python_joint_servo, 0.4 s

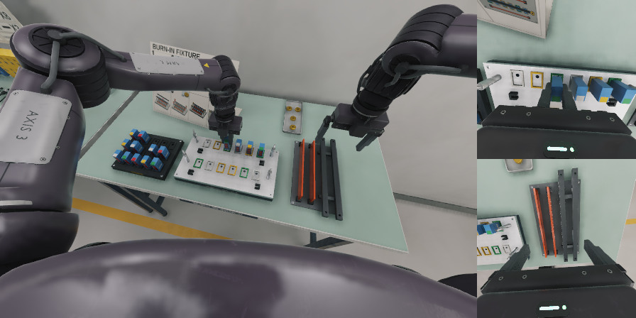R joints 137 48 -136 109 -72 25 152, 463 -276 202, 0 0 -100, -17 -99 0, 110. L joints 102 15 -119 78 -67 17 144, 547 77 78, 0 0 -100, -17 -99 0, 19. Torso joints 757. Base. Camera 126 3 604, 54 4 -84, 7 -100 0
right.servo_j([2.387, 0.843, -2.377, 1.909, -1.260, 0.429, 2.660])
right.gripper.move(0.110)
left.servo_j([1.786, 0.254, -2.074, 1.360, -1.165, 0.294, 2.519])
left.gripper.move(0.019)
torso.move(0.757)
base.move(0.000, 0.000, 0.000)

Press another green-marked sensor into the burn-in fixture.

right.servo_j([2.385, 0.840, -2.376, 1.906, -1.260, 0.430, 2.660])
left.servo_j([1.776, 0.254, -2.077, 1.357, -1.159, 0.287, 2.517])
left.gripper.move(0.000)
